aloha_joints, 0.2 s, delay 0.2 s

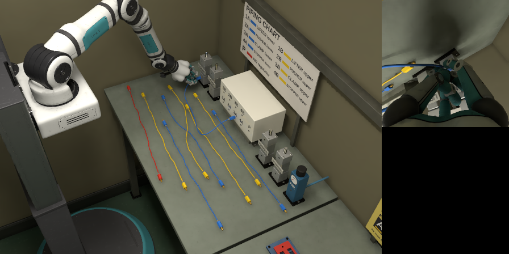R joints -27 77 81 51 -28 -24, 717 234 48, 70 -5 -71, 71 -5 70, 20, tips 0 31 92, 9 -7 147, -2 -8 125, 7 -13 108, -9 -6 147. Torso joints 940. Base. Camera -78 -1137 1398, 34 60 -73, 87 -49 0
[-0.469, 1.342, 1.418, 0.882, -0.482, -0.421, 0.13, 0.000, 0.031, 0.092, 0.009, -0.007, 0.147, -0.002, -0.008, 0.125, 0.007, -0.013, 0.108, -0.009, -0.006, 0.147, 0.940, 0.000, 0.000, 0.000]

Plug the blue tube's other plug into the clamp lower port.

[-0.456, 1.351, 1.374, 0.911, -0.462, -0.465, 0.18, 0.000, 0.028, 0.100, 0.004, 0.007, 0.144, -0.011, -0.015, 0.112, 0.012, -0.016, 0.094, -0.004, 0.008, 0.144, 0.940, 0.000, 0.000, 0.000]
